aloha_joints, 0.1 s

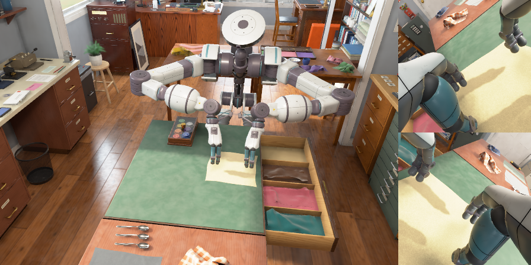R joints 124 48 -97 124 50 -73 77, 691 -89 856, 0 0 -100, 99 12 0, 72, tips 21 12 153, 30 104 155, 6 104 155. L joints 117 47 -89 123 48 -78 75, 697 86 857, 0 1 -100, -100 9 0, 72, tips 21 -12 153, 30 -104 154, 6 -104 155. Torso joints 325. Base. Camera 1984 13 1849, -83 -12 -55, -14 99 0
[2.049, 0.820, -1.557, 2.144, 0.843, -1.359, 1.301, 0.60, 0.021, -0.012, 0.153, 0.030, -0.104, 0.154, 0.006, -0.104, 0.155, 2.170, 0.831, -1.700, 2.161, 0.869, -1.276, 1.345, 0.61, 0.021, 0.012, 0.153, 0.030, 0.104, 0.155, 0.006, 0.104, 0.155, 0.325, 0.000, 0.000, 0.000]

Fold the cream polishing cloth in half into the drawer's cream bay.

[2.032, 0.809, -1.561, 2.138, 0.819, -1.353, 1.310, 0.60, 0.021, -0.012, 0.153, 0.030, -0.104, 0.154, 0.006, -0.103, 0.155, 2.152, 0.840, -1.706, 2.160, 0.847, -1.265, 1.345, 0.61, 0.021, 0.011, 0.153, 0.030, 0.103, 0.155, 0.006, 0.104, 0.155, 0.325, 0.000, 0.000, 0.000]
